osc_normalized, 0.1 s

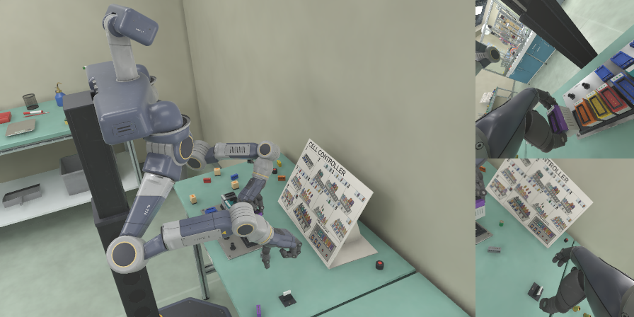R 309 -381 151, 0 0 -100, 100 9 0, 75, tips 15 2 124, 24 92 125, 6 91 125, -10 40 66, -22 39 59. L 335 -119 123, 6 -25 -97, 99 15 2, 50, tips 15 -14 124, 23 -79 125, 6 -79 125, -10 -43 56, -22 -42 51. Base. Camera -68 -1171 986, 29 82 -49, 92 -38 -9

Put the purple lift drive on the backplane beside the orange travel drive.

[0.000, 0.000, 0.000, 0.000, 0.000, 0.000, -0.56, 0.000, 0.000, 0.000, 0.000, 0.000, 0.000, 0.000, 0.000, 0.000, 0.000, 0.000, 0.000, 0.000, 0.000, 0.000, -0.006, 0.000, -0.078, -0.002, 0.001, -0.049, 0.27, 0.000, 0.000, 0.000, 0.000, 0.000, 0.000, 0.000, 0.000, 0.000, 0.000, 0.000, 0.000, 0.000, 0.000, 0.000, 0.000, 0.000, 0.000]
